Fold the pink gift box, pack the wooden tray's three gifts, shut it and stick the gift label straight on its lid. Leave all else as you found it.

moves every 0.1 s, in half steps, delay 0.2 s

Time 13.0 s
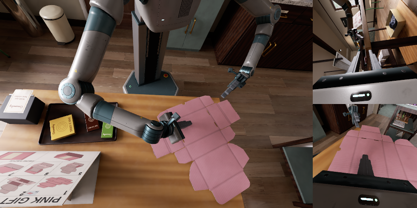C564 R559668306575557534542500409000e432629320 L617671352429500430499600501032e676615464

L492496435
R499496501 L489496435
L492498455
hold
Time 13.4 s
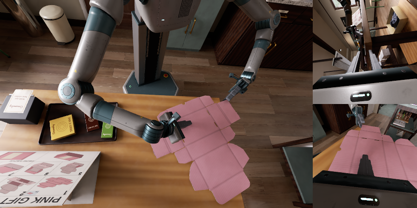C564 R559668307574558534542500409000e432628320 L616671342429500430499600500032e675618457

L499500493
hold
hold
L499498501
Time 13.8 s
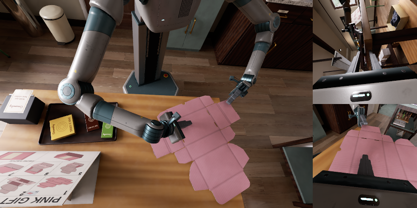C564 R559668307574558534542500409000e432628320 L615671337429500430499600501032e675620452

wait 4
L497498503500500500494
L499500501
L499500501500500500494
hold
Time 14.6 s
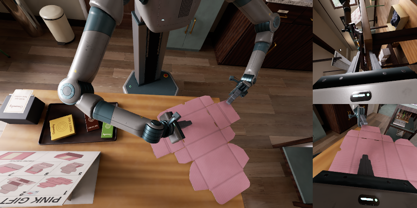C564 R559668307574558534542500409000e432628320 L615671337429500429499600501026e675620452

L499500501500500500494
hold
L499498501499500499495
hold
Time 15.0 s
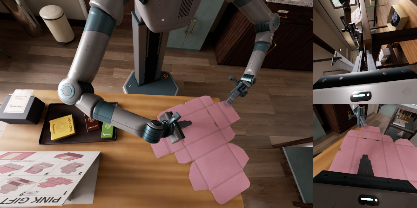C564 R559668307574558534542500409000e432628320 L615671337429500429499600501014e674620452

L499498501500500500497
hold
hold
hold
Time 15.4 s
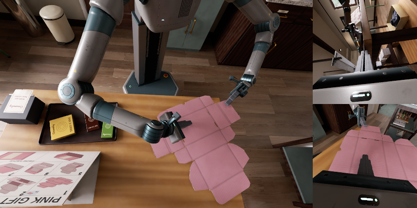C564 R559668307574558534542500409000e432628320 L615671337429500429499600500002e674620452

L499498501500500500497
hold
hold
L501498507500500500504
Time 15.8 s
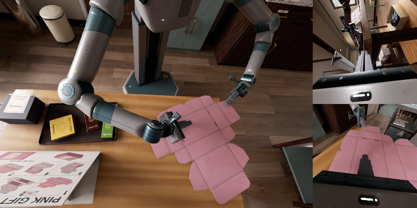C564 R559668307574558534542500409000e432628320 L615671337429500429499600501002e674620452

L504498513
L510498524
L514498531
L518498535
L518498538
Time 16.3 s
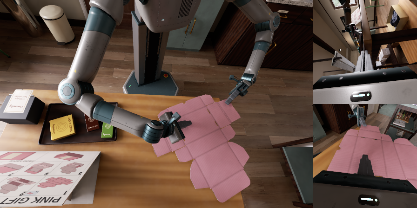C564 R559668307574558534542500409000e432628320 L616671339429500429499600501002e675620454

L517498537
L516498535
L511498528
L508498523
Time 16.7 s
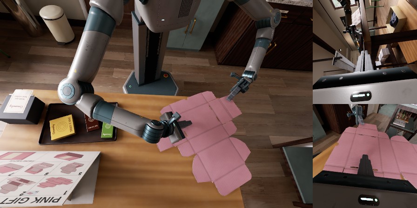C564 R559668307574558534542500409000e432628320 L620671345429500429499600501002e676617458

L506498514
hold
hold
hold
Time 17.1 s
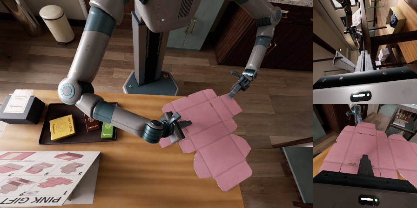C564 R559668307574558534542500409000e432628320 L621671349429500429499600501002e676616461

hold
R499504501
R499510501
R499514501
R499518501
R497516503
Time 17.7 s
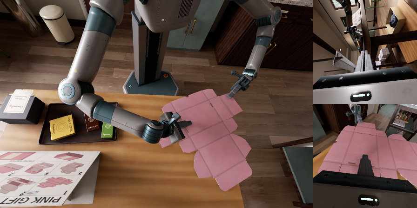C564 R559668307574557534542500409000e432628320 L621671349429500429499600500002e676616461

hold
R497514503
L499498501500500500500
hold
hold
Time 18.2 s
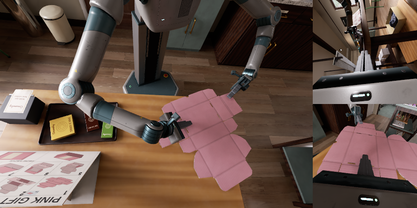C564 R559668306575556534542499409000e432629321 L621671349429500429499600500002e676616461

L499498501500500500515
L499498501500500500514
hold
hold
L497498503
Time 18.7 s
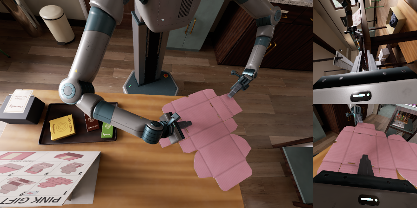C564 R559668306575556534542499409000e432629321 L621671349429500429499600500017e676616461

L493498527
L487500555
L480500571
R496512504 L475500574503498497500
L465504569507496493500
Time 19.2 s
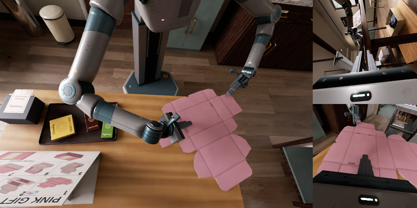C564 R559668306575556534542499409000e432629321 L620671355429500429499600500016e676615464

L456508564511492489500
L446510559514490486500
R496514504 L441512554514490486500
L453510538
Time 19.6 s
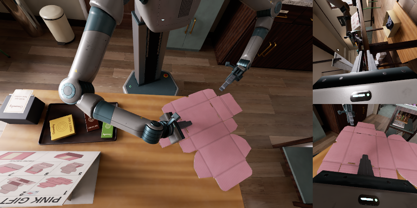C564 R559668306575557534542499409000e432629321 L614672366432506427503600505016e677611474

L473504521506498494500
R497514503
hold
hold
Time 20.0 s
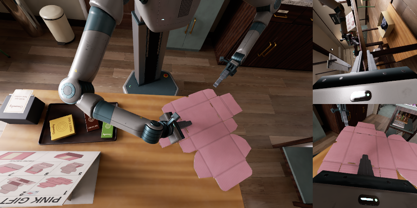C564 R559668306575557534542499409000e432629321 L607674372435514425509599511016e676608480

L500500500
L486504500506496497494
L465512501513492490500
L446516503520488486500
L442516504521486484497
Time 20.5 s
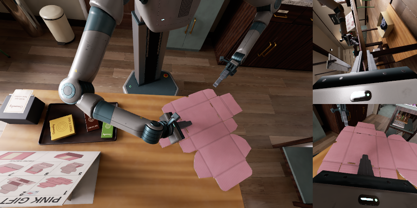C564 R559668306575557534542499409000e432629321 L607674372436515425509599511014e676607481

L446516506521486484500
L451512504518490487497
L458510503517492489500
L463506503514494489500
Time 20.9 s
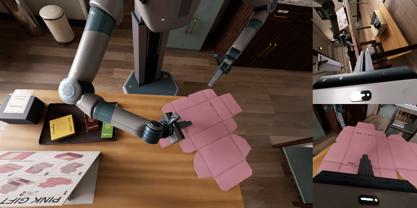C564 R559668306575556534542499409000e432629321 L599677372443528423516596523004e674611485

L469504503513494490500e435574554
L467504493513492490500
L460506480516490490500
L455506466518488487500
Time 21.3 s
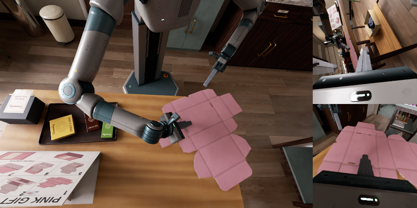C564 R559668306575556534542499409000e432629321 L592679373449539424521592533000e665623494

L453506453521488487500e412624463
L453502445517490489500
L456498442
L459496442
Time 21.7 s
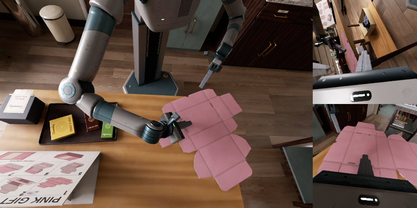C564 R559668306575557534542499409000e432629321 L585680368456550425525587543000e650642495

L460494441
L469496449
hold
L492498489
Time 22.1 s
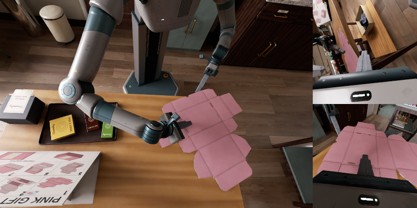C564 R559668306575556534542499409000e432629321 L578679358459554426526584547000e640655484

hold
R499512504
hold
hold
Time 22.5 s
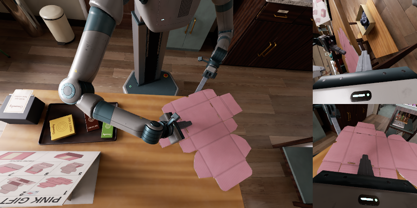C564 R559668306575556534542499409000e432629321 L575679354459554427526584548000e638659479

hold
L501500499
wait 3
L500488497
L501476493
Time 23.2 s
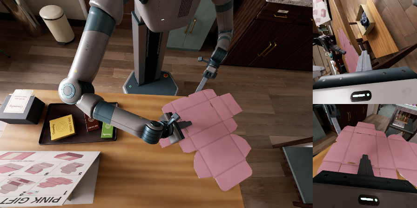C564 R559668306575557534542499409000e432629321 L575679354459554427526584547000e638659479

L503464489
L501462487
L501460487
R496514504 L501460487
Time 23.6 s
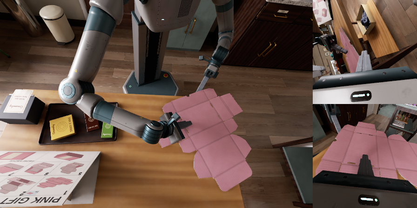C564 R559668306575557534542499409000e433629320 L576676353459554427526584548000e639659477

L501462490500500500500
R497516506 L501464490
R497516506 L501464490
R499516504 L503466489
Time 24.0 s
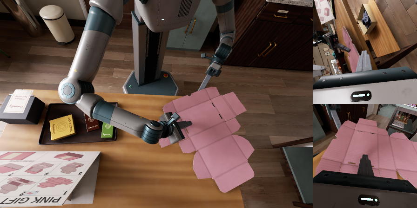C564 R559668306575556534542499409000e432629321 L576670351459554426526584548000e640659474

R499514504 L504466484
L506464480
R499514507 L508466477
L510470473
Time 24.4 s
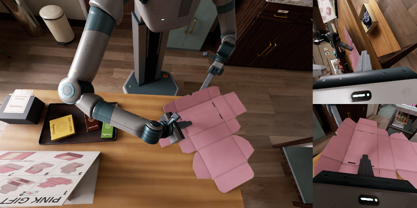C564 R559668306575556534542499409000e432629320 L577665350459554427526584548000e642658469

L511474472
L511478472
L513482470
L511486469
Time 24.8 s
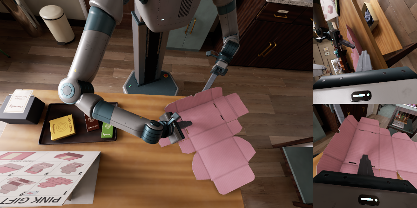C564 R559667306575556534542499409000e432629320 L579661346459555427526584548000e644658464

L510490470
R497514506 L507492473
L503494480
hold
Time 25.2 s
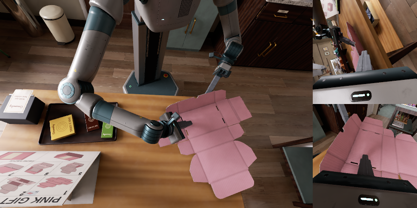C564 R559667306575556534542499409000e432628320 L581659341459555427526584548000e645657459

hold
R499514507
hold
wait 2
L499506499499504501500e508494503
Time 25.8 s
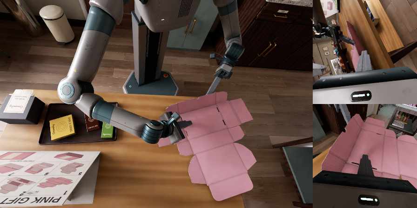C564 R559667306575557534542499409000e432628320 L582659340460555427526584548000e645656457

L499514499499506501500
L499522501499508501500
R500508506497500503500 L497522503497508500500
R503494508486500506500 L496522507497508500500
R506478511470500507500 L494522508
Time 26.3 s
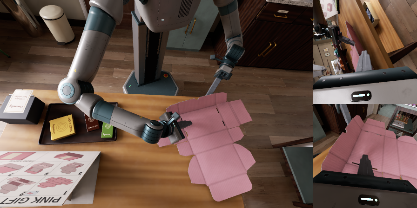C564 R559667306575557534542499409000e432628320 L582661340458555428527584548000e647655458

R510464513460500508500 L493522513
R511460511458500508500 L493520516
R513466507456498507500 L490520518
R511478506458494508500 L490518518
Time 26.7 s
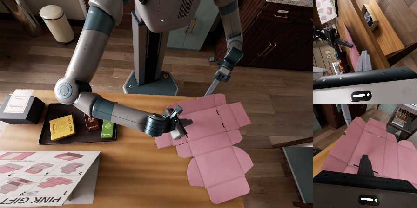C564 R560665307573563526542489410000e431625319 L582665341455554429528584546000e647655461

R511488503459488510500 L492512514
R511494503463482511500
R513498501465478513500
R511498500463476514500
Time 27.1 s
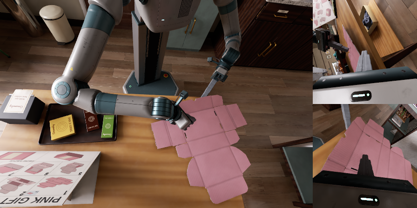C564 R562661308569572511546469417000e432621316 L580668343455554429528584546000e646656465

R511500500463476514500
R511498500463476514500
R513500499463476514500
R511500497463476514500
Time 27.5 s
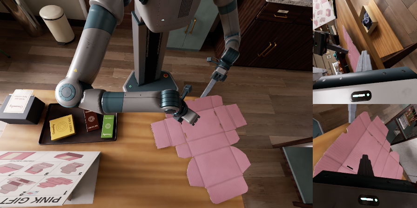C564 R564661308562578504559457432000e438618312 L580668344455554429528584546000e646656465

R513500499465478513500
R511500497465478513500
R511498497465476513500
R511498497463476514500
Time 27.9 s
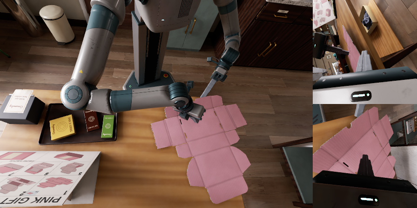C564 R566661308556583495571449451000e445616309 L580668344455554429528584546000e646656465

R508500497465474516500
R507502499467474516500
R507504499470472518500
R507504499470472518500
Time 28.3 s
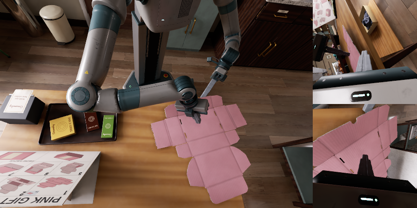C564 R568661307550585484581447473000e451614307 L580668344455554429528584546000e646656465

R507508499470472518500
R506510497470472518500
R506510497470472518500
R506510497470472518500
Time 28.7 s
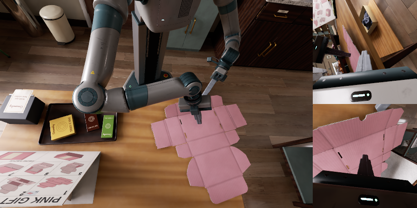C564 R570663306545586477588453496000e457611305 L580668344455554429528584546000e646656465

R504512499470472518500
R504512499473474518500
R503506497480482514500
hold
